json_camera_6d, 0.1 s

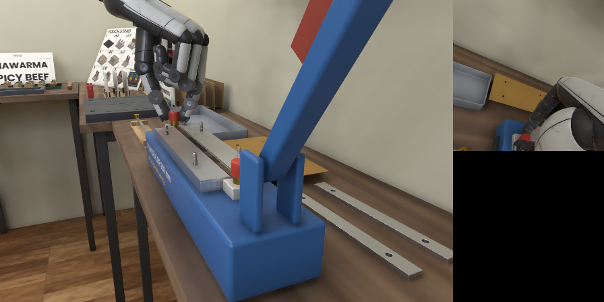R -86 -67 559, -1 96 29, 100 1 1, 1, tips 26 51 176, 22 83 179, 9 62 94, -13 58 83, -30 58 75. Base. Camera 205, 0 -95 -31
{"arm": {"position": [-0.086, -0.067, 0.559], "rotation": [-0.003, -0.295, 0.956, 1.000, 0.010, 0.007], "gripper": 0.001, "thumb": [0.026, 0.051, 0.176], "index": [0.022, 0.083, 0.179], "middle": [0.009, 0.062, 0.094], "ring": [-0.013, 0.058, 0.083], "little": [-0.030, 0.058, 0.075]}, "base": [0.000, 0.000, 0.000]}

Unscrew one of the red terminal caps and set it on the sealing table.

{"arm": {"position": [-0.087, -0.067, 0.559], "rotation": [-0.253, -0.293, 0.922, 0.967, -0.074, 0.243], "gripper": 0.000, "thumb": [0.022, 0.063, 0.172], "index": [0.025, 0.067, 0.173], "middle": [0.009, 0.062, 0.091], "ring": [-0.015, 0.058, 0.080], "little": [-0.030, 0.058, 0.073]}, "base": [0.000, 0.000, 0.000]}
